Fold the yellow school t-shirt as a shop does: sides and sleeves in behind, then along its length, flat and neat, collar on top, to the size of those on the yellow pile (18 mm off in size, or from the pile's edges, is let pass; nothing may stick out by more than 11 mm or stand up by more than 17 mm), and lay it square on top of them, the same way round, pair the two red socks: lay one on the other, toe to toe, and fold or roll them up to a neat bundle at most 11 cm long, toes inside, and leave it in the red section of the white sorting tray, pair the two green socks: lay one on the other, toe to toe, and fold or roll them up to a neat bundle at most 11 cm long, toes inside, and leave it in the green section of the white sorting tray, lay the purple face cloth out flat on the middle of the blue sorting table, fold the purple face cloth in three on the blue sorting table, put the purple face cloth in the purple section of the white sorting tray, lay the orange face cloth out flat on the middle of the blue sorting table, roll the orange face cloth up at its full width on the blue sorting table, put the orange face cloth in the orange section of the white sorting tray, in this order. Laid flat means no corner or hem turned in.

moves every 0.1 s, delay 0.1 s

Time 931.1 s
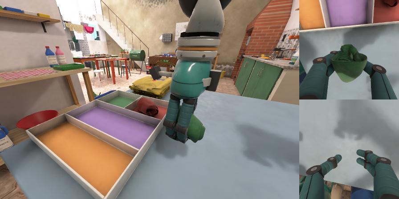C526 R574530279499600500599500485036t500473645i512526647m488526646e612452218 L518540296499600500560500580016t500517646i512484647m488484647e459438311 E529526

L491498511500503500500
L487496517500505500500
L484495520500506500500
L483495522500507500500
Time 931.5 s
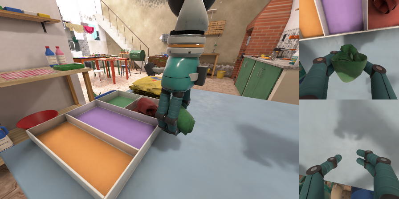C526 R574530279499600500599501485036t500473645i512526647m488526646e612452218 L514538301500600500564500577016t500517646i512484647m488484647e454438312 E529526

L482495522500507500500
L482495522500506500500
L482495523500506500500
L482495523500507500500
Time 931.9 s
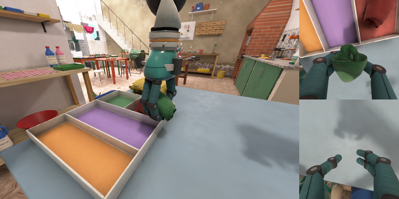C526 R574530279499600500599501485036t500473645i512526647m488526646e612452218 L505536312500600500572500569015t500517646i512484647m488484647e442438314 E529526

L482496523500507500500
L482498521500507500500
L483499521500507500500e485500499
L483499521500507500500
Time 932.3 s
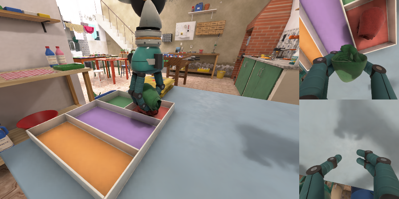C526 R574530279499600500599501485036t500473645i512526647m488526646e612452218 L497535321500600500579500561015t500517646i512484647m488484647e433439314 E529526

L484498521501507500500
L483499522501506500500
L483498522500506500500
L483498522500507501500
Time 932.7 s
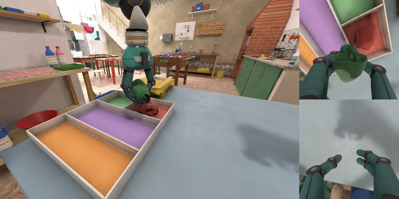C526 R574530279499600500599501485036t500473645i512526647m488526646e612452218 L490534331500600500585500553015t500517646i512484647m488485647e426440314 E529526

L484498521500507500500
L483500522500507500500
L481502523500507500500
L481502525500507500500
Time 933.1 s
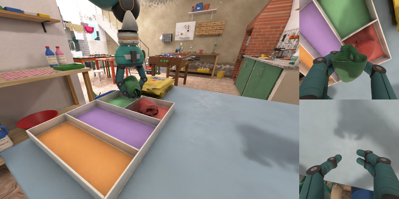C526 R574530279499600500599501485036t500473645i512526647m488526646e612452218 L484534339500600500589500545015t500517646i512484647m488485647e422442314 E529526

L482501525500507500500
L482501524501508500500
L482501524501508500500
L483502523500507500500
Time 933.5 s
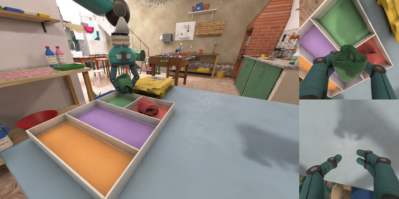C526 R574530279499600500599501485036t500473645i512526647m488526646e612452218 L475535351500600500594500533015t500517646i512484647m488485647e418446313 E529526

L484503523500507500500e500505501
L485505522500507500500e501505502
L487506519501507500500
L489510514500505501500
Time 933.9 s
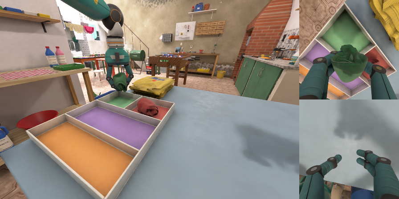C526 R574530279499600500599501485036t500473645i512526647m488526646e612452218 L469536359500600500597500525015t500517646i512484647m488485647e418447314 E529526

L493508512501503500500
L495510507
L496511504
L498507502
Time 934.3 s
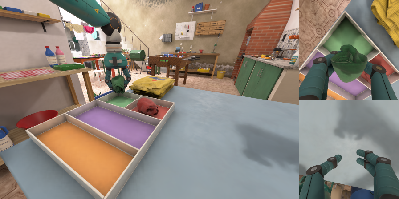C526 R574530279499600500599500485036t500473645i512526647m488526646e612452218 L466541364500600500598500521015t500517646i512484647m488485647e418451315 E529526

hold
hold
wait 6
L500500500499500500500
hold
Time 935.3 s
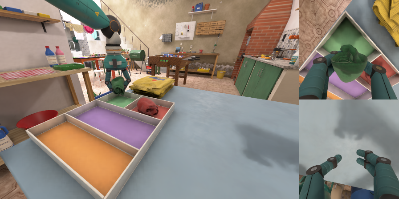C526 R574530279499600500599500485036t500473645i512526647m488526646e612452218 L466541364500600500598500521015t500517646i512484647m488485647e418452315 E529526

L500501499
L499503499
L498505499
L498505499
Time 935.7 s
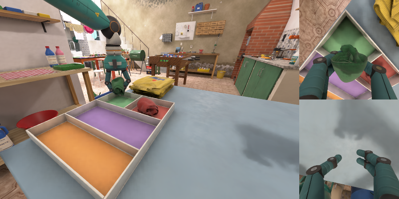C526 R574530279499600500599500485036t500473645i512526647m488526646e612452218 L465543364500600500598500521015t500517646i512484647m488485647e418452315 E529526

L499505500
L499505500
L499506500
L499506499
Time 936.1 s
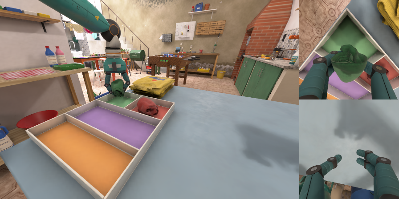C526 R574530279499600500599500485036t500473645i512526647m488526646e612452218 L465545364500600500598500521015t500517646i512484647m488485647e418453315 E529526

L499506499
L500506499
L500506500
L499505500
